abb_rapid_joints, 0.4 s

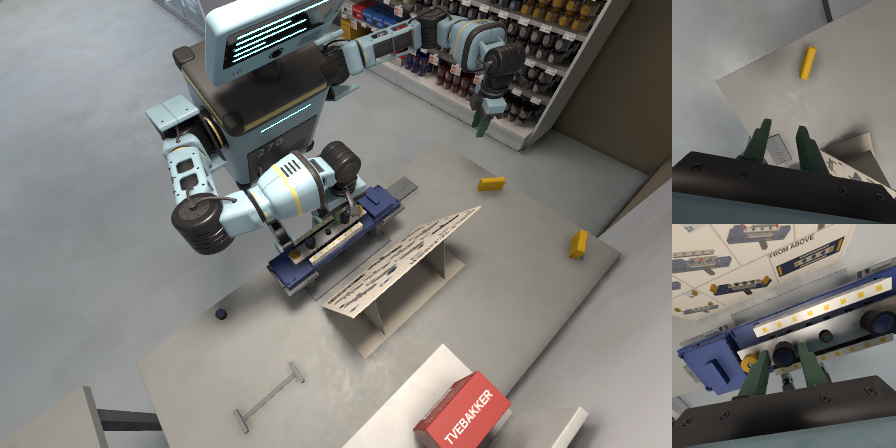R joints 124 20 -91 105 -82 90 -87, 442 -34 196, 0 0 -100, -14 -99 0, 38. L joints 142 67 -107 91 -81 97 75, 500 459 246, 0 1 -100, 79 -61 -1, 36. Torso joints 406. Base. Camera 833 -331 887, -46 32 -83, 64 76 -7
T_ROB_R: MoveAbsJ [124.3,19.9,-90.8,104.5,-82.3,89.8,-87.3], vmax, fine, tool0;
T_ROB_R: g_MoveTo 38.4;
T_ROB_L: MoveAbsJ [141.6,67.3,-106.6,91.1,-81.1,96.6,75.0], vmax, fine, tool0;
T_ROB_L: g_MoveTo 35.5;
Set_torso [406.3];
Set_base [0.0,0.0,0.0];

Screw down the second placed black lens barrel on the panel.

T_ROB_R: MoveAbsJ [124.4,19.9,-90.8,104.5,-82.3,89.8,-86.8], vmax, fine, tool0;
T_ROB_R: g_MoveTo 0.4;
Set_base [0.2,0.0,0.0];
